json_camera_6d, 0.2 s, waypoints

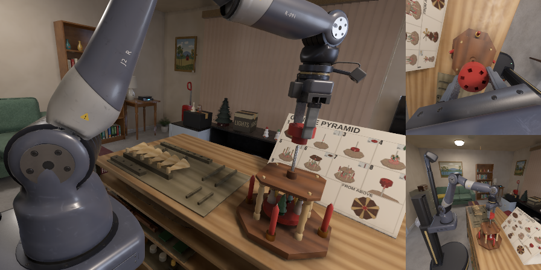R 246 -13 505, -7 95 29, -11 28 -95, 61. Base. Camera 1287, 7 -95 -30
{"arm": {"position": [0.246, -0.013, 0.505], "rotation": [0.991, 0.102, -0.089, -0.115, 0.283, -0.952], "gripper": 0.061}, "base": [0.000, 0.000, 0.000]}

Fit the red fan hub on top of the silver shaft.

{"arm": {"position": [0.245, -0.010, 0.506], "rotation": [0.991, 0.102, -0.090, -0.115, 0.283, -0.952], "gripper": 0.055}, "base": [0.000, 0.000, 0.000]}
